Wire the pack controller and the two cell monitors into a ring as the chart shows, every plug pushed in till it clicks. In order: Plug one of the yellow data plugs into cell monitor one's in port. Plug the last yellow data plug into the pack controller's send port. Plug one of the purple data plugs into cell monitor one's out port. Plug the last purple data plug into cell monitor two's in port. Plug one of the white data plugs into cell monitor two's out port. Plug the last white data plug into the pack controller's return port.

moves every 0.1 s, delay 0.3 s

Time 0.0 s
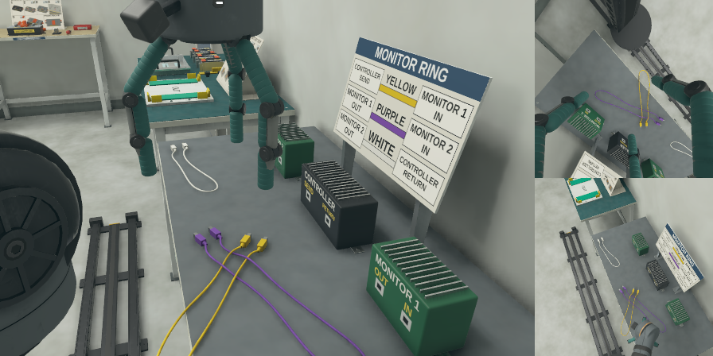C526 R488547354500600500404500471128e462457304

hold
B501500498
B504500494
B508500489
B512500483
B516500477
B520501472
B524501467
B529502461
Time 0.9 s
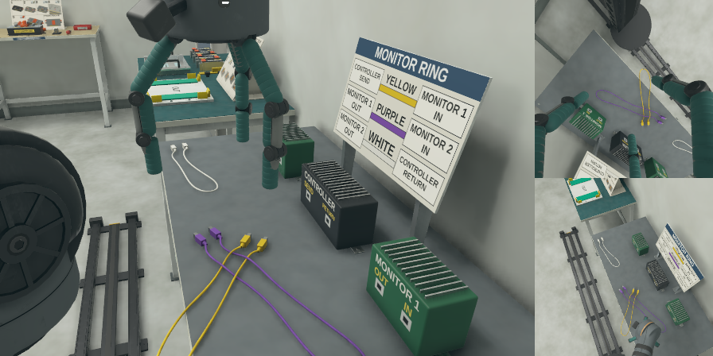C526 R491547356500600500403500475128e463457307

B533504456
B537504452
B542506448
B546510444
B549513440
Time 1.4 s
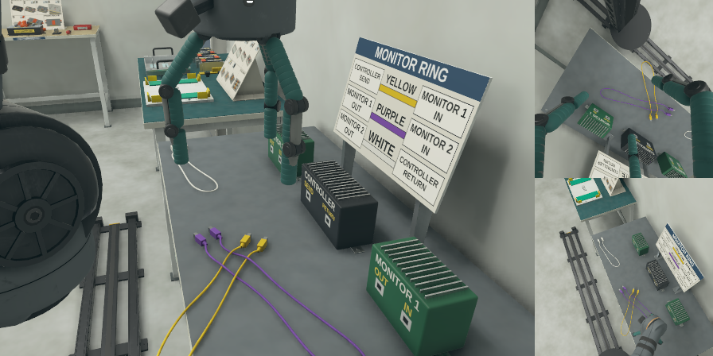C526 R497547360500600500401500489128e463457317

B552515436
B555519433
B558524431
B560528429
B560532427
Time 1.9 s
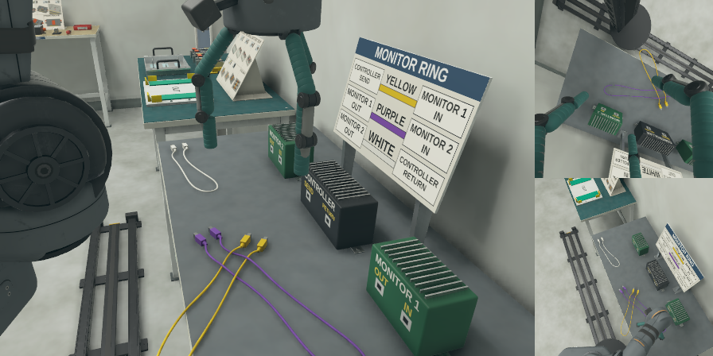C526 R505547368500600500401500515128e459457334

B560537426
B558541425
B557545424
B555548423
B551551424
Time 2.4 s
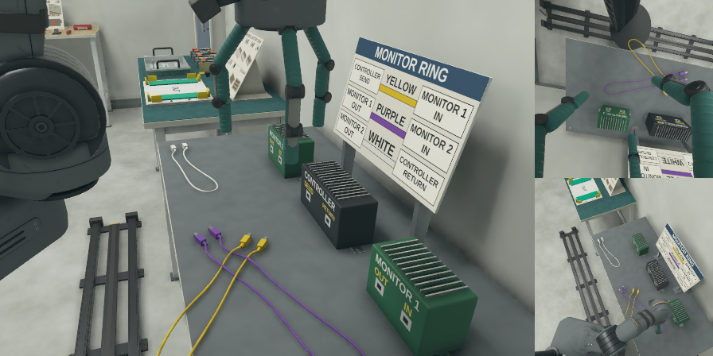C526 R505547376500600500408500539128e451457357

B547553425
B543554426
B538555427
B534555429
B530554432
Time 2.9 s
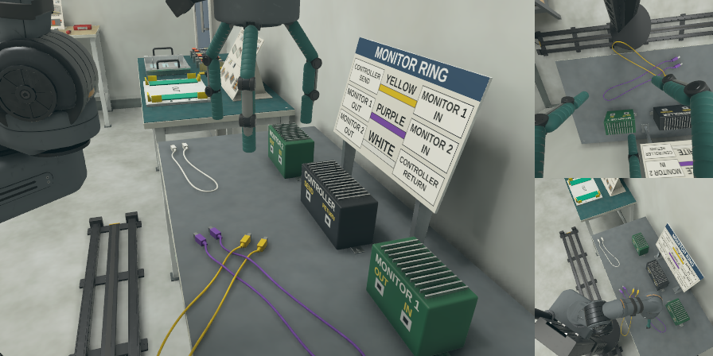C526 R496547384500600500423500564128e439457381

B525552435
B520549438
B516546441
B513543444
B510539449
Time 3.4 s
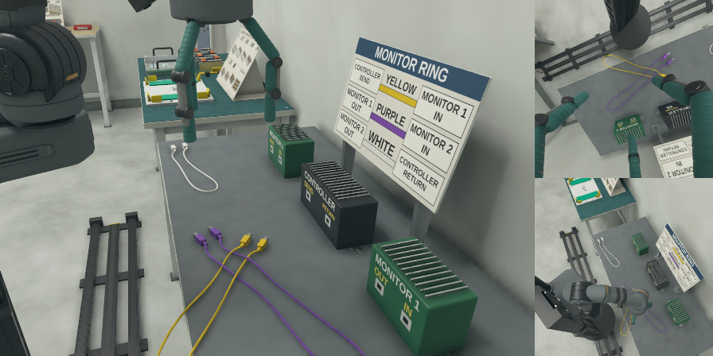C526 R480547390500600500445500583128e424457400

B507535454
B505531458
B504527463
B503523469
B501519474
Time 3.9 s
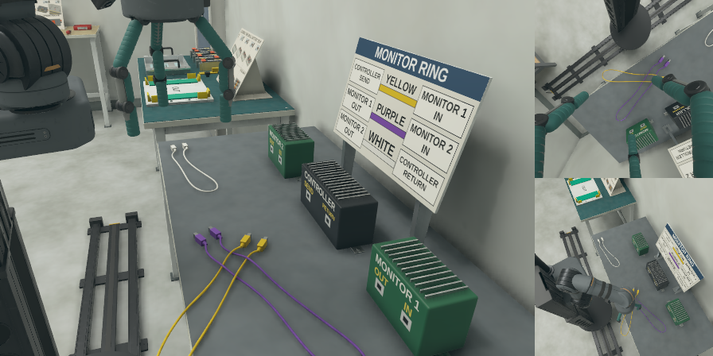C526 R467547392500600500460500592128e413457413

B500515479
B501510484
B500506490
hold
hold
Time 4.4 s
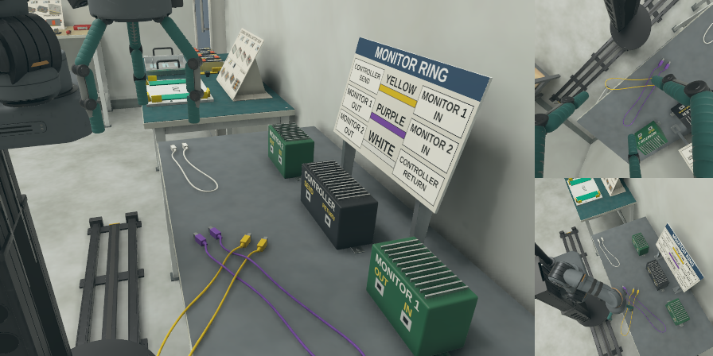C526 R457547393500600500470500595128e407457419

hold
hold
hold
hold
hold
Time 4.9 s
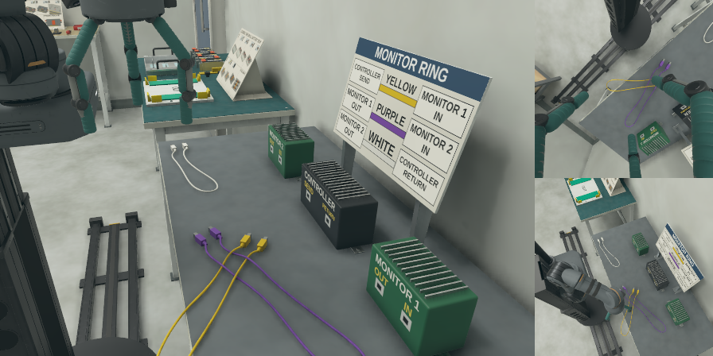C526 R457547393500600500471500596128e406457419

hold
R501504502501504502460
R502509505502508504460
R504513508504511506460
R504515510505514508460
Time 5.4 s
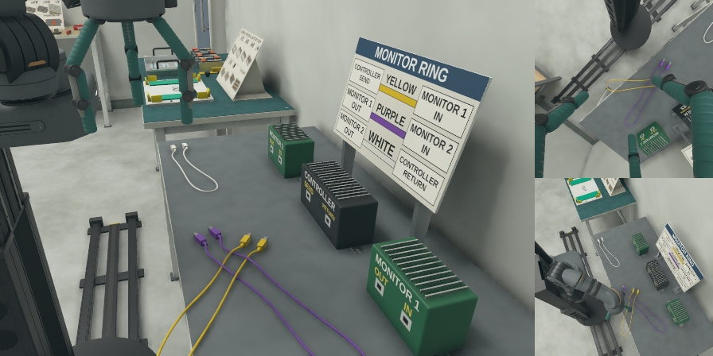C526 R457548393499600501473499596126e407457419

R504519512505517509460
R505521514505519510460
R506522514506520511460
R507522514506521511460
R506522515506521511460
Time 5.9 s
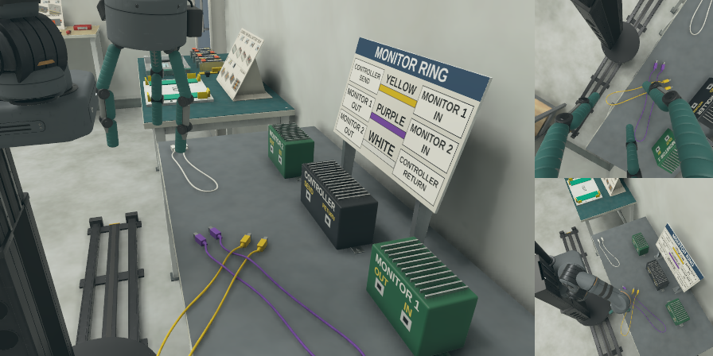C526 R459557399485598512503488599088e422460415

R505522515506521510460
R506522515507521510460
R506522514507521510464
R507522514506521510500
R506521514506520510500
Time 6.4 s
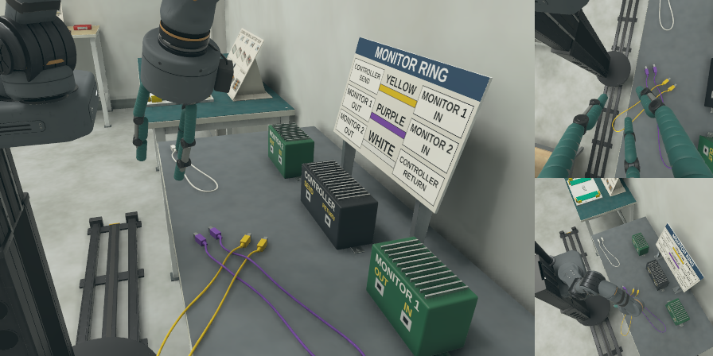C526 R462570408472590533545482587056e441468406

R506521515506521510500
R507521515506521511500
R508522515506521511500
R508523515506521510500
R507522514506521510500
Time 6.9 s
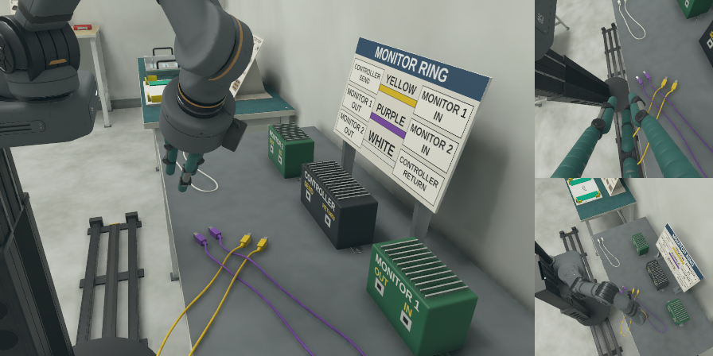C526 R465582416471579555579487560029e453480397

R507521514506521510500
R508521514506521510500
R508522514506521510500
R509522513506522511500
R509521513506522511500
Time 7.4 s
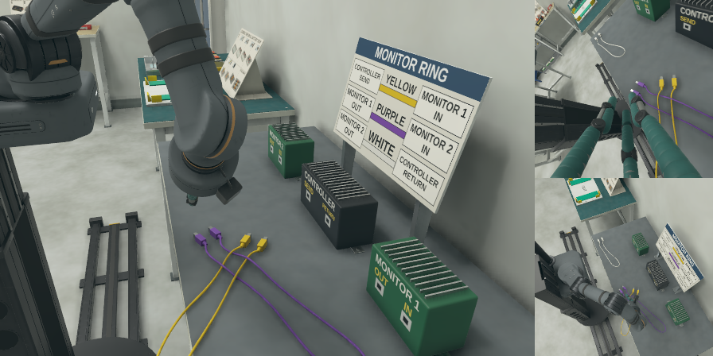C526 R470595425483564575598503519029e459495388

R508522513505521510500
R507522514505521510500
R508523514505521511500
R508525513506521511500
R507526513505519509500
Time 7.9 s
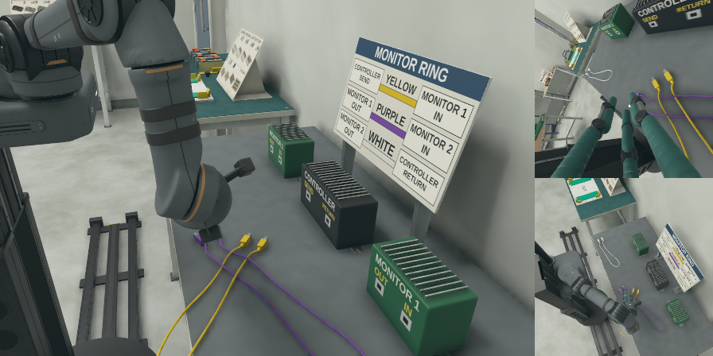C526 R475608433503553585595525481029e461510381

R506526511504517508500
R505523509503514507500
R504519506502510505500
R502511503501505503500
R501503500500502501500
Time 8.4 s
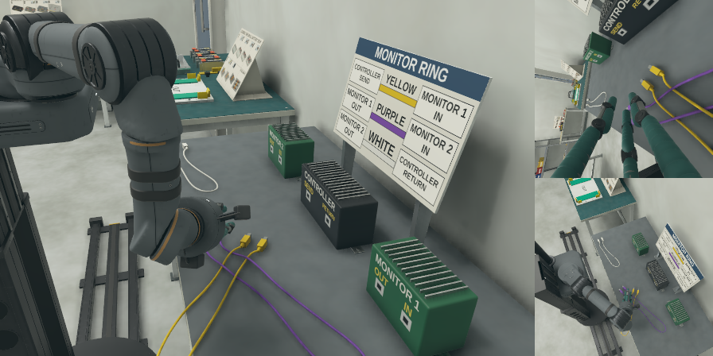C526 R478620439521547586580542457029e461527377

hold
hold
R509504502499499500500
R517508503
R520512505
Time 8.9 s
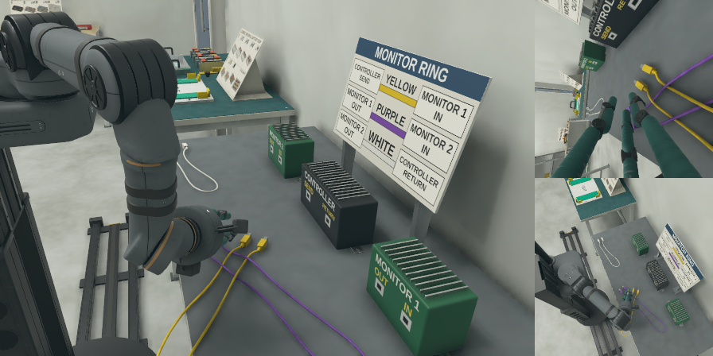C526 R479623439524547585577544454029e461530376

R519514504499499499500
R512516503
R505517502500500500500
R502511500
hold
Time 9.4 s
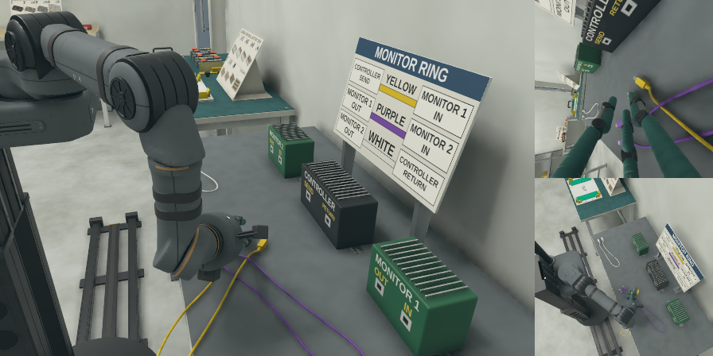C526 R487630441522547585578544456028e466536382

hold
hold
hold
R500500500500500500472
hold
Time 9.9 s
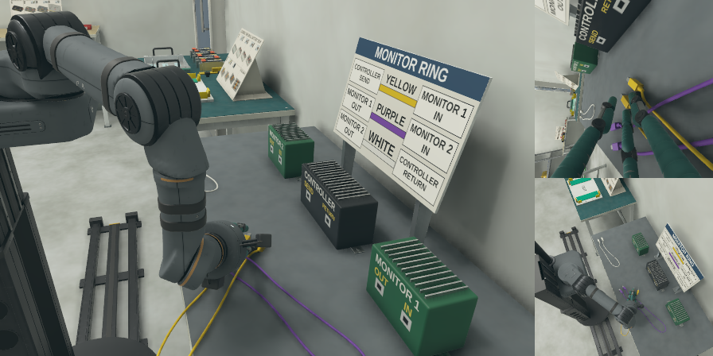C526 R488633442522547585578544455029e466539383

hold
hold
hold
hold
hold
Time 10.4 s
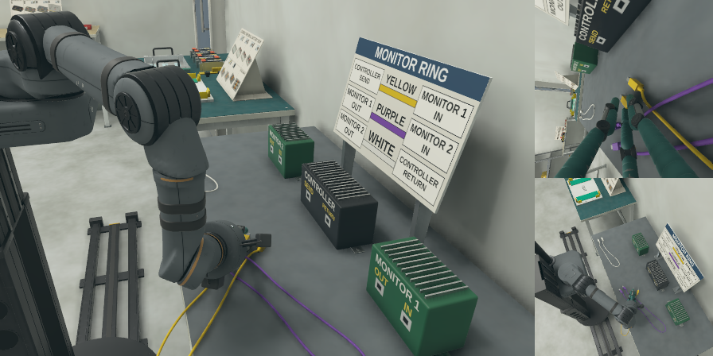C526 R488633442522547585578544455018e466539383

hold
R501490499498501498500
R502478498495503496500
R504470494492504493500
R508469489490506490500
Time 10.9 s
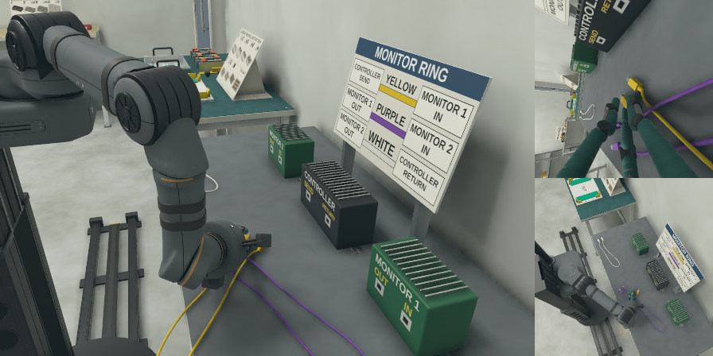C526 R488631441524548585578542454017e466537383

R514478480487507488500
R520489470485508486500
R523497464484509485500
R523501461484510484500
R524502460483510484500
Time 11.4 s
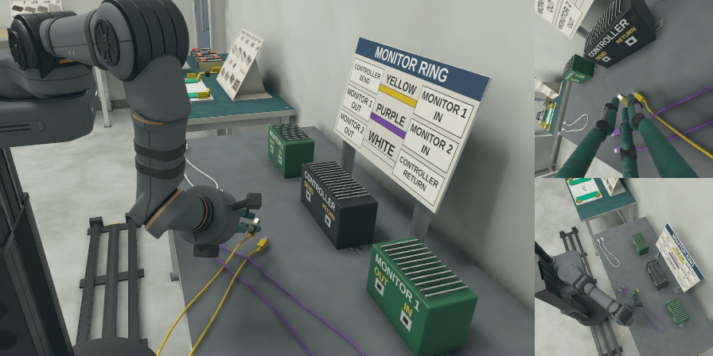C526 R495618432545559568577514437018e463516380

R524501460482510484500
R525501460482511484500
R525500460483511484500e502516498
R525500459483510484500e504520499
R524499456481511483500e503526500
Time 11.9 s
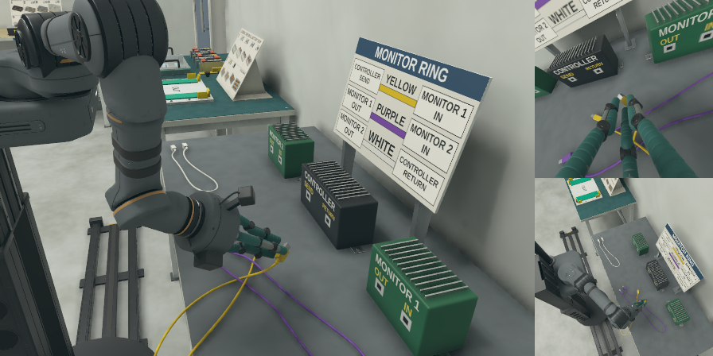C526 R508619410573558537561470427017e459518376

R524499459482511483500
R526500462482511484500
R525500461482511484500
R524500461483511484500
R525504468485510485500
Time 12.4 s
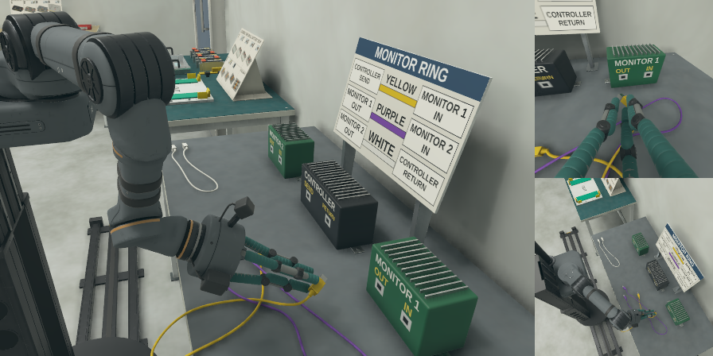C526 R522619388592540505533433434017e461531377

R526510478486509487500
R525515491490506491500
R524517502494504494500
R522513507
R519507508499501500500
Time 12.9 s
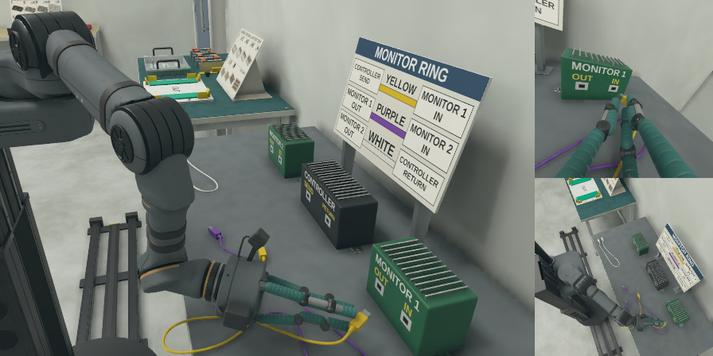C526 R535623373598514482504412452017e464554385

R512502505
hold
R500500501
hold
hold
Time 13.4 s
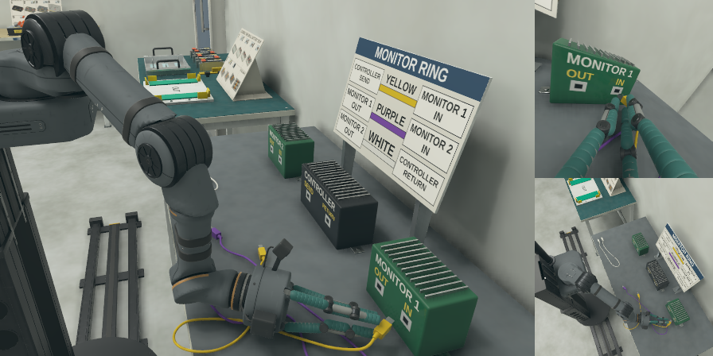C526 R543626376597511480501411455017e467559393

hold
hold
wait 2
R500499501504501502500
R499497503508502504500
R497495504511503507500
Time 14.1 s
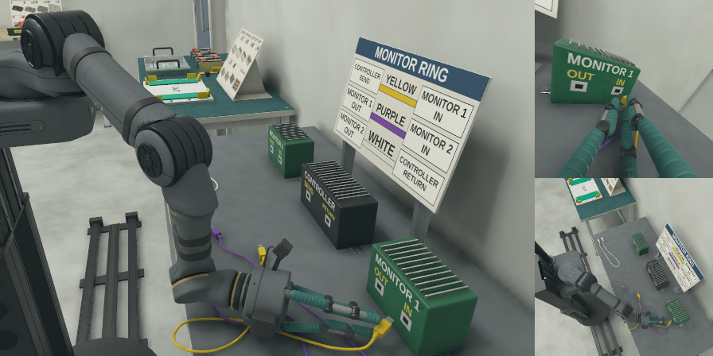C526 R543626376597511480501411455017e467560393

R496494504514504509500
R496493505517505511500
R495493507519505512500
R494492509520506513500
R493492509521506513500
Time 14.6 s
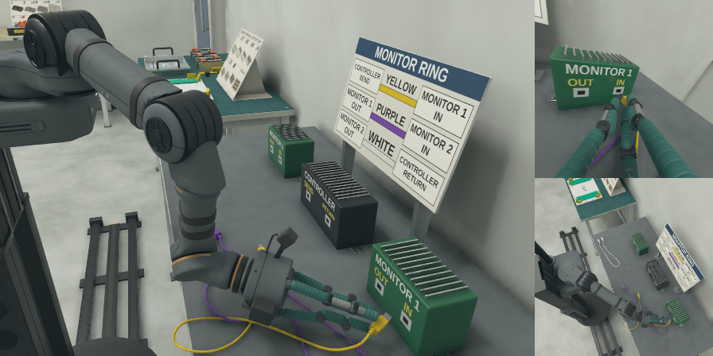C526 R541624378594527478508422438017e474543393

R494494510521506514500
R495497510521506514500
R497502511521506514500
R499506512521506514500
R499508512521506513500
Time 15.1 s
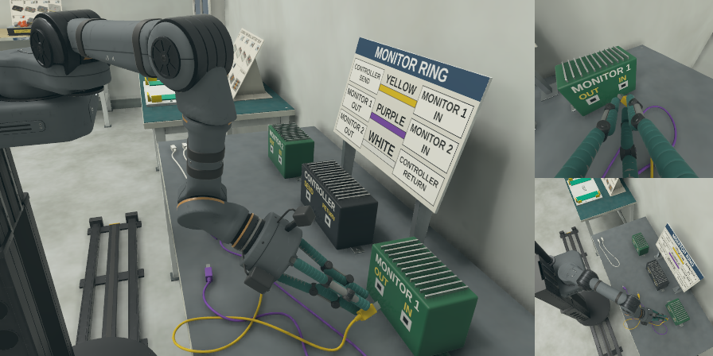C526 R538620383582556485515455412017e476518395

R499507512521505513500
R499505511519505512500
R499505510517505511500
R499506508514504509500
R499509506511504507500
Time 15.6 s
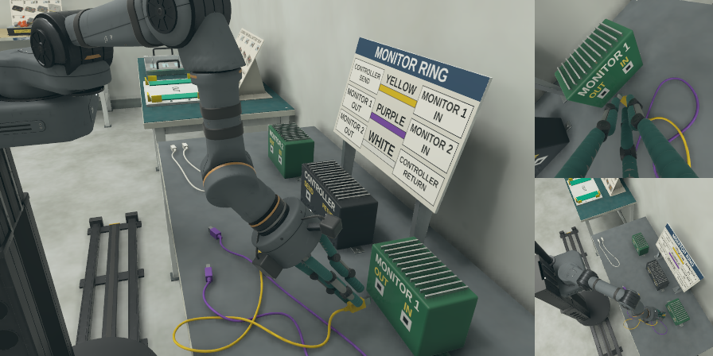C526 R538623389564577504511496401017e475510397

R499515504509503505500
R500518502506502504500
R500512500503501502500
R500504500501500500515
R500500500500500500511
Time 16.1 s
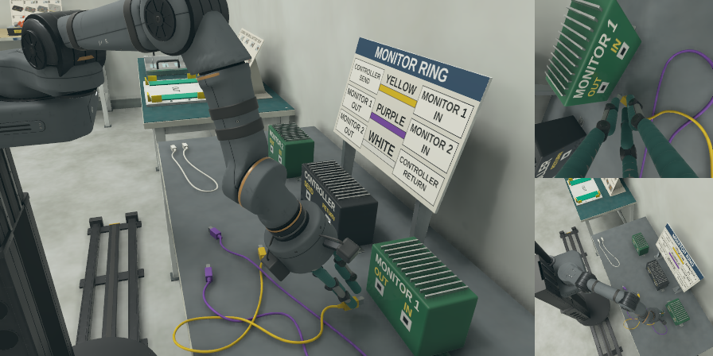C526 R537629393553583518504518402017e475516395

hold
hold
R500499501500500499500
R498491500502501497500
R496484500504501494500
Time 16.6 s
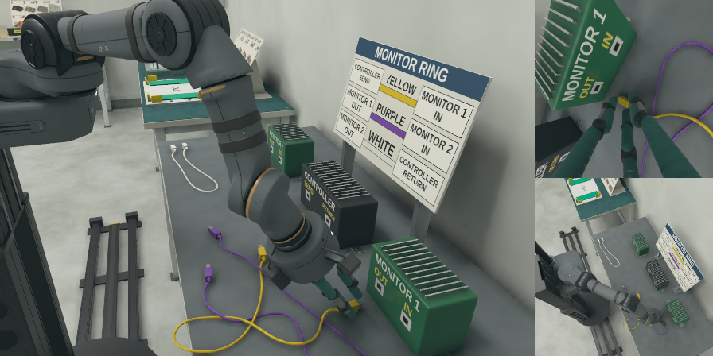C526 R537631393552584519503520402028e475517394

R493484502506501491500
R491489505508501488500
R489493507510501486500
R488496508511501485500
R488497508511502485500
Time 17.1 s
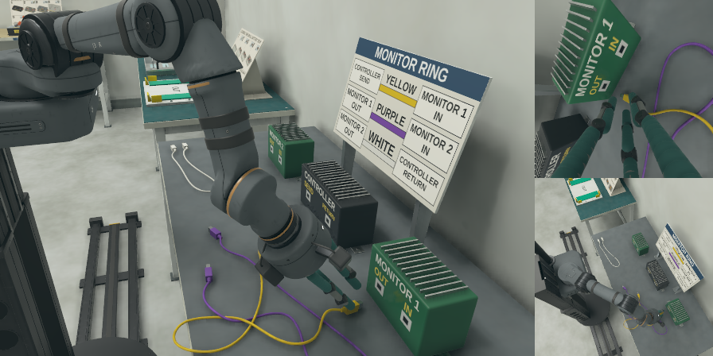C526 R535625394561576523504526404029e471515389

R488498507510502486500
R491498506507501489500
R493498504506500492500
R496499502504500495500
hold
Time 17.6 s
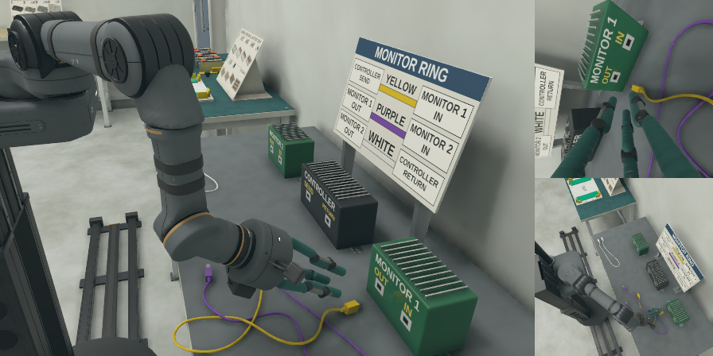C526 R529623397579553532510541409028e464527379

hold
hold
R504502498498496502500
R509504494497492504500
R513506491496489505500
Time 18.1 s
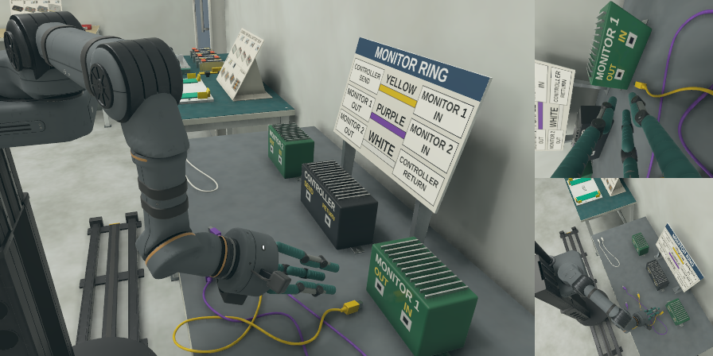C526 R528622398582546534512544411028e462530378

R515508489496488506500
R514509489495489506500
R512510490495491505500
R509514495497495503500
R505516499
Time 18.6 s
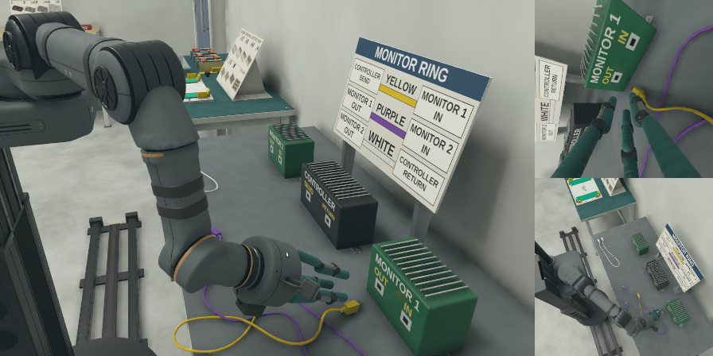C526 R534626394570555545525540412028e463532379

R502511500
hold
hold
R500500500
hold
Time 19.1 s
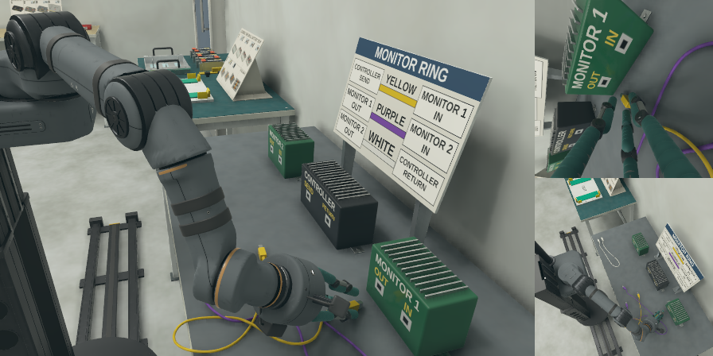C526 R537632392565559548529538412028e464540380

R500500500500500500472
R500500500
hold
hold
hold
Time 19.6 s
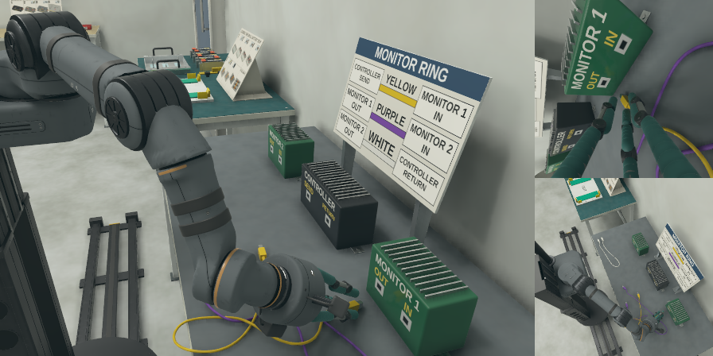C526 R537632392565559547529538412020e464540380

hold
hold
hold
R500489500498500499500
R501478499495500497500
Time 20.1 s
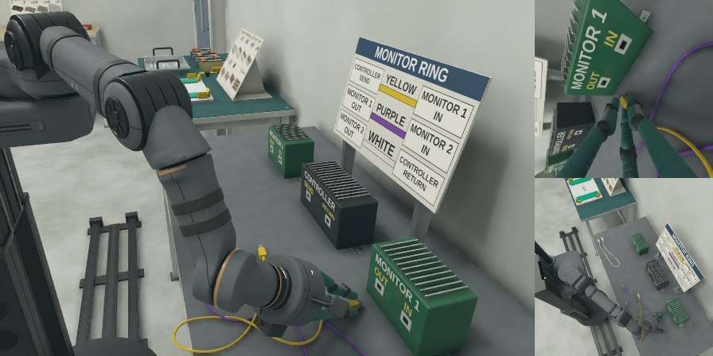C526 R537632392565559547529538412017e464540380

R500470498490499495500
R499468497487499492500
R498477493484500490500
R497490489481500489500
R496498487479500488500
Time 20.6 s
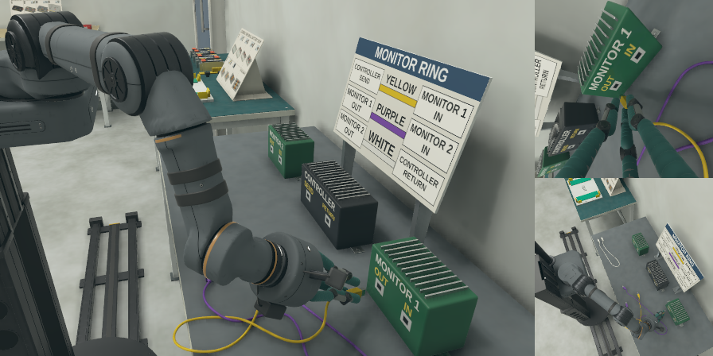C526 R537620391570560539531523408017e465523381

R496500487478500487500
R496501487478500487500
R496501487478500487500
R496501487478500487500
R496501487478500487500
